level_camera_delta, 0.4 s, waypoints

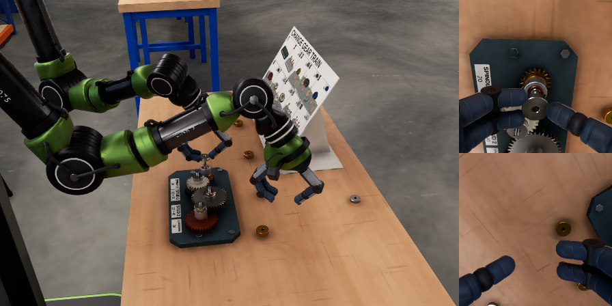R 101 583 735, 1 100 0, -93 1 36, 37, tips 0 -27 129, 12 27 130, -12 27 130. L -75 616 950, 0 100 0, 100 0 6, 18, tips 0 19 130, 12 -16 130, -12 -17 130. Base. Camera 698, -1 53 85, 100 2 0

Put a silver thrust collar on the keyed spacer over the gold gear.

R500500500500500500501t500499500i500500500m500500500 L501502501500500500485t500497499i500503499m500504498 B500500500
